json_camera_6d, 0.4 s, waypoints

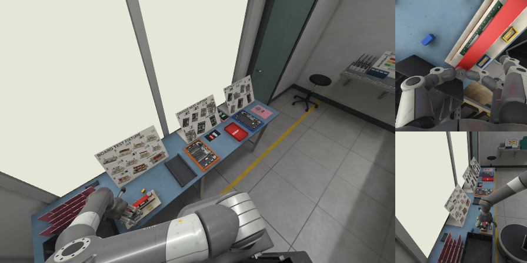R -440 486 865, 0 65 76, 96 23 -19, 19, tips 0 -23 157, 30 94 177, 0 19 159, -30 94 176. Base. Camera 1063, 0 -65 -76
{"arm": {"position": [-0.440, 0.486, 0.865], "rotation": [0.296, -0.725, 0.622, 0.955, 0.226, -0.192], "gripper": 0.019, "thumb": [0.000, -0.023, 0.157], "index": [0.030, 0.094, 0.177], "middle": [0.000, 0.019, 0.159], "ring": [-0.030, 0.094, 0.176]}, "base": [0.000, 0.000, 0.000]}

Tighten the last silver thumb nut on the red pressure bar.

{"arm": {"position": [-0.440, 0.486, 0.865], "rotation": [0.344, -0.713, 0.611, 0.939, 0.262, -0.223], "gripper": 0.004, "thumb": [0.000, -0.006, 0.148], "index": [0.030, 0.094, 0.177], "middle": [0.000, -0.010, 0.142], "ring": [-0.030, 0.094, 0.176]}, "base": [0.000, 0.000, 0.000]}
